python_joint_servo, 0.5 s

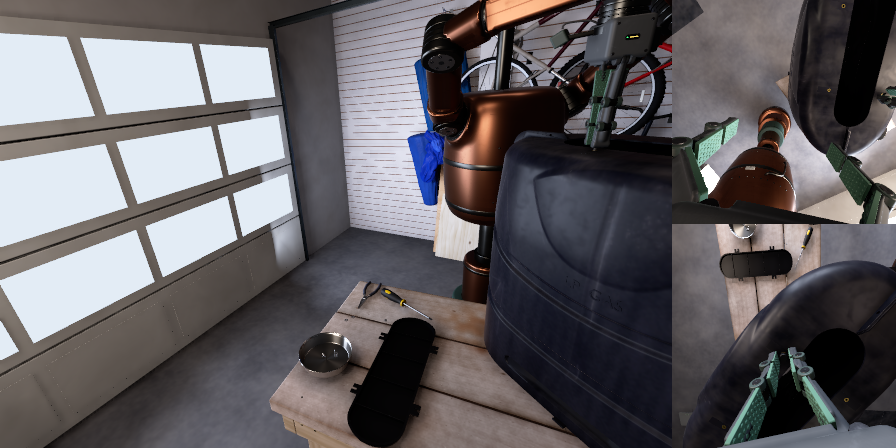R joints 118 58 -95 74 121 -98 156, 633 -268 1536, 0 0 -100, -89 45 0, 19. L joints 126 34 -66 67 123 -115 72, 510 -15 1671, 0 0 -100, 0 -100 0, 138. Torso joints 678. Camera 1146 -848 1656, -91 14 -38, 19 98 -10
right.servo_j([2.066, 1.008, -1.656, 1.289, 2.117, -1.719, 2.716])
right.gripper.move(0.019)
left.servo_j([2.194, 0.588, -1.147, 1.170, 2.143, -2.015, 1.261])
left.gripper.move(0.138)
torso.move(0.678)

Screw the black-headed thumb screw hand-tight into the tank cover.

right.servo_j([1.944, 1.016, -1.442, 1.294, 2.011, -1.812, 1.576])
